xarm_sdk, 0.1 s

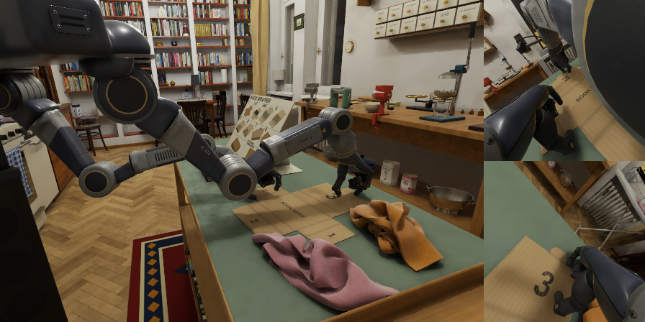R 504 -560 12, -23 5 -97, 79 -58 -22, 38, tips 15 11 113, 15 83 115, 6 44 75, -10 40 66, -22 39 59. L 403 -342 15, 5 -35 -93, -57 76 -32, 37, tips 15 -11 113, 15 -83 114, 7 -44 74, -10 -40 66, -21 -39 59. Base. Camera -268 -640 368, 83 46 -32, 48 -88 -4
right.set_servo_cartesian([504.5, -559.7, 12.0, -167.5, 5.1, 54.9])
right.set_gripper_position(334)
right.move_thumb(14.9, 10.7, 113.1)
right.move_index(14.9, 83.4, 114.6)
right.move_middle(6.3, 43.6, 74.7)
right.move_ring(-10.0, 40.2, 65.9)
right.move_little(-21.5, 39.2, 59.5)
left.set_servo_cartesian([403.4, -342.4, 14.7, -161.3, -9.3, -145.9])
left.set_gripper_position(325)
left.move_thumb(14.6, -11.4, 113.1)
left.move_index(15.4, -82.7, 114.1)
left.move_middle(6.7, -43.5, 74.0)
left.move_ring(-9.8, -40.3, 66.0)
left.move_little(-20.9, -39.2, 59.3)
base.move(0.0, 0.0, 0.0)

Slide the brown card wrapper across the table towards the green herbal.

right.set_servo_cartesian([508.6, -535.1, 8.2, -167.0, 4.9, 56.5])
right.set_gripper_position(335)
right.move_thumb(14.7, 10.9, 113.3)
right.move_index(15.9, 82.4, 114.6)
right.move_middle(6.3, 43.6, 74.8)
right.move_ring(-10.4, 40.2, 65.3)
right.move_little(-20.8, 39.3, 58.9)
left.set_servo_cartesian([402.9, -320.8, 12.6, -161.6, -9.6, -144.8])
left.set_gripper_position(356)
left.move_thumb(14.6, -7.5, 114.1)
left.move_index(15.4, -82.8, 114.1)
left.move_middle(6.2, -43.5, 74.0)
left.move_ring(-9.9, -40.3, 66.6)
left.move_little(-21.0, -39.3, 59.1)
base.move(0.1, 0.1, 0.0)
